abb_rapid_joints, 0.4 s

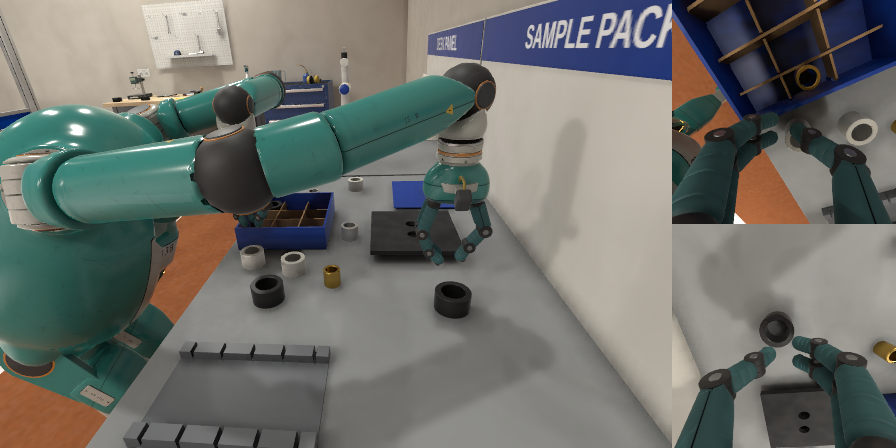R joints 113 60 -69 51 92 -100 -146, 654 -332 956, 0 0 -100, -96 29 0, 17, tips 0 -18 145, 12 17 147, -12 17 147. L joints 126 32 -73 112 -77 89 65, 338 -62 932, 0 0 -100, 74 -68 0, 12, tips 0 15 145, 12 -14 146, -12 -14 146. Torso joints 386. Base. Camera 412 -782 1247, 13 89 -43, 98 -17 -5
T_ROB_R: MoveAbsJ [113.4,59.9,-68.9,51.1,91.7,-100.4,-145.7], vmax, fine, tool0;
T_ROB_R: g_MoveTo 17.3;
T_ROB_R: Set_thumb [0.0,-17.6,145.2];
T_ROB_R: Set_index [11.5,16.9,146.5];
T_ROB_R: Set_middle [-11.5,16.7,146.9];
T_ROB_L: MoveAbsJ [126.1,32.4,-72.8,112.3,-76.9,89.2,65.4], vmax, fine, tool0;
T_ROB_L: g_MoveTo 11.8;
T_ROB_L: Set_thumb [0.0,15.0,145.1];
T_ROB_L: Set_index [11.5,-13.8,146.3];
T_ROB_L: Set_middle [-11.5,-14.0,146.3];
Set_torso [386.1];
Set_base [0.0,0.0,0.0];

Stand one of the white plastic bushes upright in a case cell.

T_ROB_R: MoveAbsJ [113.4,60.1,-68.9,51.6,91.7,-100.3,-145.3], vmax, fine, tool0;
T_ROB_R: g_MoveTo 17.2;
T_ROB_R: Set_thumb [0.0,-17.5,145.2];
T_ROB_R: Set_index [11.5,17.3,147.2];
T_ROB_R: Set_middle [-11.5,16.6,147.0];
T_ROB_L: MoveAbsJ [127.7,25.8,-72.8,109.2,-77.2,88.7,66.4], vmax, fine, tool0;
T_ROB_L: Set_thumb [0.0,14.4,145.5];
T_ROB_L: Set_index [11.5,-13.9,146.2];
T_ROB_L: Set_middle [-11.5,-14.1,146.2];
Set_base [-0.1,0.1,0.0];
